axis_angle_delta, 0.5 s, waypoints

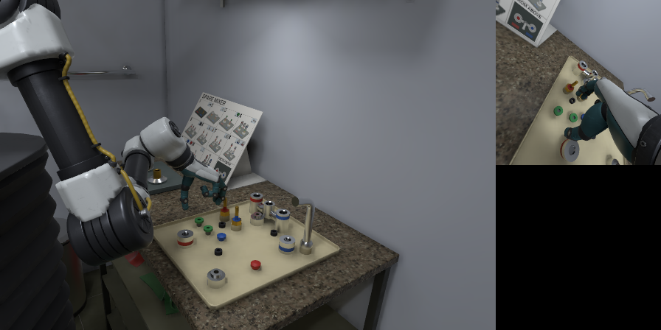R 321 -406 87, 0 1 -100, 51 -86 0, 73, tips 15 3 124, 24 91 125, 7 91 125, -10 40 66, -21 39 59. Base. Camera -500 -508 512, 93 -2 -36, 0 -100 5

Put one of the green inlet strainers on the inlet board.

position: -2.5 -1.7 -1.5; rotation: 0.00 0.05 -1.00 4.9; thumb: 0.0 0.0 0.0; index: 0.0 0.0 0.0; middle: 0.0 0.0 0.0; ring: 0.0 0.0 0.0; little: 0.0 0.0 0.0
base: 0.0 0.0 0.0
